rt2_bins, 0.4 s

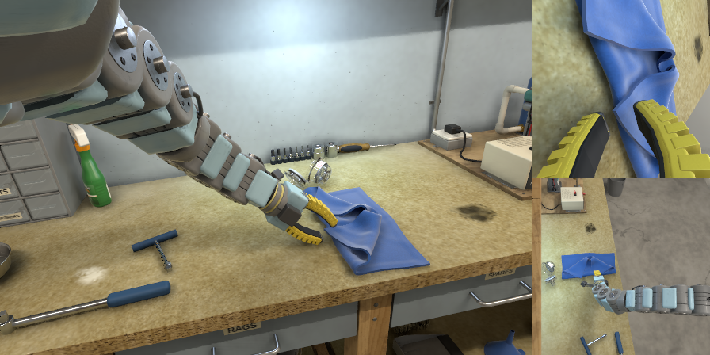R -201 -509 27, -73 13 -67, -66 12 74, 30. Base. Camera 93 15 444, -28 -86 -43, -93 35 -8

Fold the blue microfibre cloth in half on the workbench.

0 119 130 128 128 128 128 175 128 128 128
